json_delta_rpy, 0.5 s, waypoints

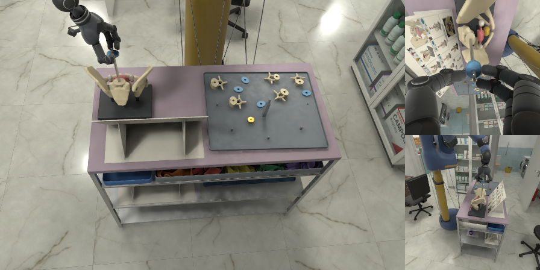R 184 -825 1234, 21 33 -92, -72 69 9, 23, tips 0 -23 159, 15 26 161, -15 19 158. Base. Camera 1012 -1221 2159, -34 38 -86, 67 74 6

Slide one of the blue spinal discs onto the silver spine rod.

{"arm": {"position": {"x": 0.6, "y": -0.8, "z": -90.2}, "rotation": {"roll": -0.5, "pitch": -0.3, "yaw": -0.4}, "grip": 0.05, "thumb": {"thumb_x": 0.0, "thumb_y": 5.8, "thumb_z": -2.9}, "index": {"index_x": 0.0, "index_y": -8.0, "index_z": -3.1}, "middle": {"middle_x": 0.0, "middle_y": -0.1, "middle_z": 0.1}}}
